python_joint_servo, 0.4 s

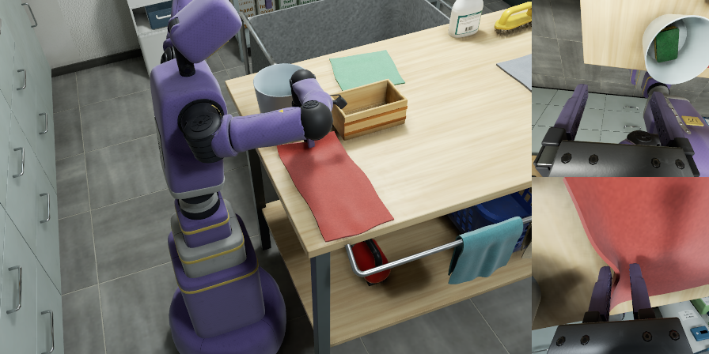R joints 108 26 -105 110 94 -85 82, 331 -57 38, 1 -14 -99, 2 -99 14, 19. L joints 160 47 -124 76 126 -115 25, 330 263 310, 0 0 -100, 0 -100 0, 68. Torso joints 306. Camera -39 -1077 979, 16 69 -70, 95 -31 -9
right.servo_j([1.877, 0.450, -1.834, 1.928, 1.646, -1.484, 1.424])
right.gripper.move(0.019)
left.servo_j([2.800, 0.820, -2.168, 1.335, 2.191, -2.014, 0.432])
left.gripper.move(0.068)
torso.move(0.306)

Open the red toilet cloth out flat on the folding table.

right.servo_j([1.871, 0.418, -1.828, 1.910, 1.649, -1.484, 1.438])
right.gripper.move(0.000)
